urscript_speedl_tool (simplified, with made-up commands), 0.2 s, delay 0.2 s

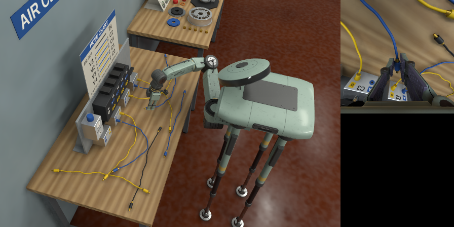R -62 1441 1268, -20 98 -5, 23 0 -97, 15. Base. Camera 1528, 3 76 64, 100 -4 0

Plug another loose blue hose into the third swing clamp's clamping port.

speedl(in_tool([-0.089, -0.060, 0.023, 0.17, -0.01, 0.71]), a=5)
rq_move(255)
set_base([0.000, 0.000, 0.00])
